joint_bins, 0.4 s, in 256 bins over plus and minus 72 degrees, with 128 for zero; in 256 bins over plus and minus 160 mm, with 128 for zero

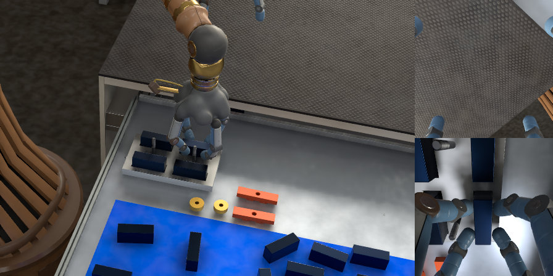R joints -51 83 104 89 98 76 87, 731 -149 47, 0 0 -100, 60 80 0, 43, tips 0 -32 179, 30 0 179, 0 31 179, -32 0 179. L joints 33 113 -104 102 -70 73 -26, 671 94 276, 0 0 -100, 0 -100 0, 195, tips 0 110 179, 110 0 179, 0 -110 179, -110 0 179. Torso joints 428. Camera 1051 -1281 1147, -19 71 -68, 94 33 8

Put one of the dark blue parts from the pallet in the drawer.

128 128 128 128 128 128 128 28 128 133 126 121 128 125 128 120 125 135 128 125 128 128 128 128 128 128 128 255 128 128 128 128 128 128 128 128 128 128 128 128 128
